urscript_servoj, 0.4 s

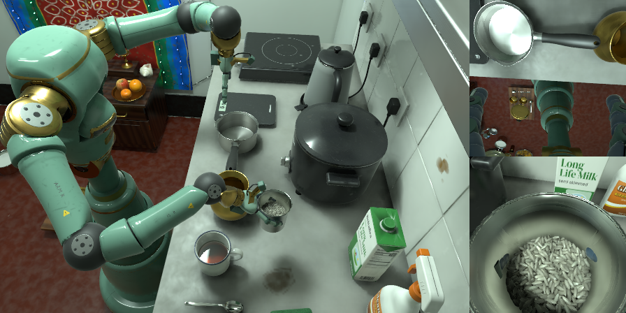R joints 54 49 -56 98 29 -49 129, 545 -198 1076, 84 11 -53, 19 -98 10, 56, tips 0 -34 96, 0 33 97. L joints 97 28 -71 92 -85 111 -24, 403 71 1208, 0 0 -100, 0 -100 0, 83, tips 0 50 96, 0 -49 97. Torso joints 495. Camera 493 -607 1720, -7 66 -75, 99 10 0
servoj([0.9350, 0.8612, -0.9762, 1.7164, 0.5050, -0.8629, 2.2500]) # right
rq_move(83) # right
set_thumb([0.000, -0.034, 0.096]) # right
set_index([0.000, 0.033, 0.097]) # right
servoj([1.6865, 0.4901, -1.2425, 1.6044, -1.4812, 1.9345, -0.4264]) # left
rq_move(0) # left
set_thumb([0.000, 0.050, 0.096]) # left
set_index([0.000, -0.049, 0.097]) # left
set_torso([0.495])

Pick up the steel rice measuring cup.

servoj([1.0218, 0.9498, -1.0761, 1.9549, 0.5744, -1.0862, 2.1040]) # right
rq_move(127) # right
set_thumb([0.000, -0.005, 0.091]) # right
set_index([0.000, -0.011, 0.080]) # right
servoj([1.6883, 0.4892, -1.2419, 1.6027, -1.4805, 1.9358, -0.4270]) # left
